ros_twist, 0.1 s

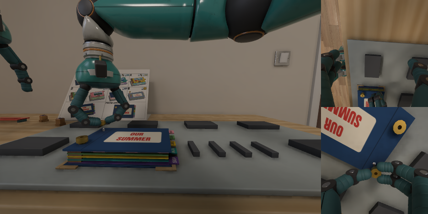R 452 145 49, 1 0 -100, -54 84 0, 7, tips 0 -13 129, 12 12 130, -12 11 130. L 415 361 144, 0 0 -100, 100 1 0, 124, tips 0 71 146, 12 -70 147, -12 -70 146. Base. Head 1 6. Camera 187 2 119, 99 2 -10, 2 -100 0

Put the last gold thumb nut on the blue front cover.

right_twist: {linear: {x: -0.014, y: -0.020, z: -0.011}, angular: {x: 0.00, y: 0.00, z: 0.00}}
right_gripper: {position: 0.000}
right_thumb: {thumb_x: 0.000, thumb_y: 0.000, thumb_z: 0.000}
right_index: {index_x: 0.000, index_y: 0.000, index_z: 0.000}
right_middle: {middle_x: 0.000, middle_y: 0.000, middle_z: 0.000}
left_twist: {linear: {x: 0.000, y: 0.000, z: 0.000}, angular: {x: 0.00, y: 0.00, z: 0.00}}
left_gripper: {position: 0.124}
left_thumb: {thumb_x: 0.000, thumb_y: 0.000, thumb_z: 0.000}
left_index: {index_x: 0.000, index_y: 0.000, index_z: 0.000}
left_middle: {middle_x: 0.000, middle_y: 0.000, middle_z: 0.000}
cmd_vel: {linear: {x: 0.000, y: 0.000}, angular: {z: 0.00}}
head: {pan: 0.00, tilt: 0.00}
